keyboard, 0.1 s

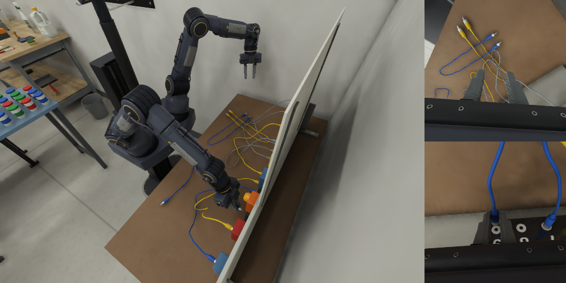R 50 764 308, 37 90 -22, 52 -1 86, 13. L 176 594 990, 1 96 -29, 100 0 3, 34. Base. Camera 1652, -5 76 65, 100 6 0

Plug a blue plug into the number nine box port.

R> d1 s1 x13
